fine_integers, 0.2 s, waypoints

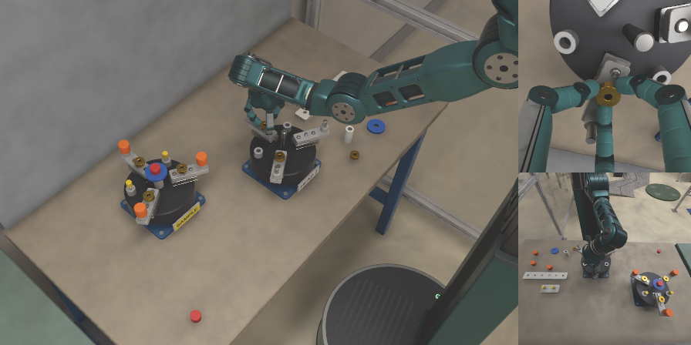R 565 -60 136, 0 0 -100, 36 93 0, 22, tips 0 -15 152, 19 11 152, -17 10 152. Camera 120 824 1221, 28 -53 -80, -88 -48 1
56459,-5962,13623,-5798,-30850,71,2172,0,-1549,15166,1890,1091,15186,-1745,1008,15170

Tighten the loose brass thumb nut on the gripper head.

56655,-5819,13669,-5958,-30807,44,717,0,-399,14557,388,40,14386,-345,108,14474
